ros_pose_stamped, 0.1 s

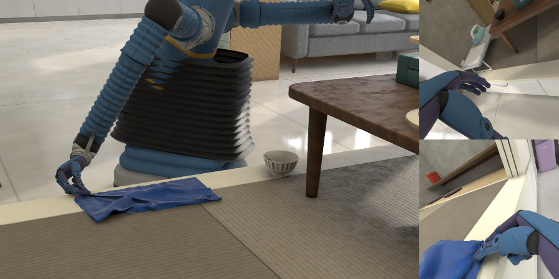R 106 -1058 13, 73 -57 -38, -63 -77 -5, 0, tips 16 29 144, 16 42 141, 7 37 70, -9 36 57. L 703 -28 426, 0 0 -100, -100 0 0, 116, tips 15 27 139, 23 -111 142, 6 -111 142, -10 -112 137. Camera 993 -2520 749, -31 90 -32, 94 33 2
right_pose: {position: {x: 0.1061, y: -1.0584, z: 0.0134}, orientation: {x: 0.777, y: -0.292, z: 0.531, w: 0.168}}
right_gripper: {position: 0.0000}
right_thumb: {thumb_x: 0.0163, thumb_y: 0.0285, thumb_z: 0.1445}
right_index: {index_x: 0.0155, index_y: 0.0419, index_z: 0.1411}
right_middle: {middle_x: 0.0068, middle_y: 0.0370, middle_z: 0.0695}
right_ring: {ring_x: -0.0089, ring_y: 0.0357, ring_z: 0.0573}
left_pose: {position: {x: 0.7030, y: -0.0279, z: 0.4262}, orientation: {x: 0.707, y: -0.707, z: 0.000, w: 0.001}}
left_gripper: {position: 0.1162}
left_thumb: {thumb_x: 0.0152, thumb_y: 0.0268, thumb_z: 0.1388}
left_index: {index_x: 0.0230, index_y: -0.1109, index_z: 0.1422}
left_middle: {middle_x: 0.0060, middle_y: -0.1109, middle_z: 0.1421}
left_ring: {ring_x: -0.0105, ring_y: -0.1116, ring_z: 0.1374}

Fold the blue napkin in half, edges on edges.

right_pose: {position: {x: 0.1062, y: -1.0584, z: 0.0134}, orientation: {x: 0.777, y: -0.292, z: 0.531, w: 0.168}}
right_thumb: {thumb_x: 0.0153, thumb_y: 0.0316, thumb_z: 0.1444}
right_index: {index_x: 0.0155, index_y: 0.0459, index_z: 0.1411}
right_middle: {middle_x: 0.0068, middle_y: 0.0360, middle_z: 0.0715}
right_ring: {ring_x: -0.0089, ring_y: 0.0337, ring_z: 0.0633}
left_pose: {position: {x: 0.7029, y: -0.0277, z: 0.4262}, orientation: {x: 0.707, y: -0.707, z: 0.000, w: 0.001}}
